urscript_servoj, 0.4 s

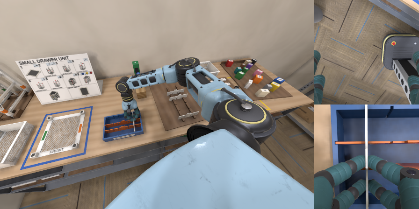R joints 77 39 -98 85 98 -77 -17, 452 -154 837, -26 14 -95, 48 88 0, 0, tips 19 -6 130, 19 7 130, -19 7 130, -19 -6 131. L joints 3 103 18 106 -71 106 -70, 377 427 1142, 0 0 -100, 0 -100 0, 112, tips 19 66 131, 19 -66 131, -19 -66 131, -19 66 131. Torso joints 711. Base. Head -41 53. Camera 108 -48 1403, 45 -40 -80, -66 -75 0
servoj([1.3406, 0.6721, -1.7150, 1.4787, 1.7126, -1.3460, -0.3031]) # right
rq_move(255) # right
set_thumb([0.019, -0.006, 0.130]) # right
set_index([0.019, 0.007, 0.130]) # right
set_middle([-0.019, 0.007, 0.130]) # right
set_ring([-0.019, -0.006, 0.131]) # right
servoj([0.0494, 1.8008, 0.3153, 1.8456, -1.2377, 1.8469, -1.2185]) # left
rq_move(0) # left
set_thumb([0.019, 0.066, 0.131]) # left
set_index([0.019, -0.066, 0.131]) # left
set_middle([-0.019, -0.066, 0.131]) # left
set_ring([-0.019, 0.066, 0.131]) # left
set_torso([0.711])
set_base([0.000, 0.000, 0.0000])
set_head([-0.7242, 0.9210])

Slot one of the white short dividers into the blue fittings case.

servoj([1.3171, 0.6623, -1.7146, 1.4654, 1.6950, -1.3291, -0.3050]) # right
set_thumb([0.019, 0.009, 0.122]) # right
set_index([0.019, -0.017, 0.116]) # right
set_middle([-0.019, -0.018, 0.115]) # right
set_ring([-0.019, 0.018, 0.116]) # right
servoj([0.0483, 1.7999, 0.3142, 1.8461, -1.2392, 1.8455, -1.2186]) # left
set_head([-0.7214, 0.9202])
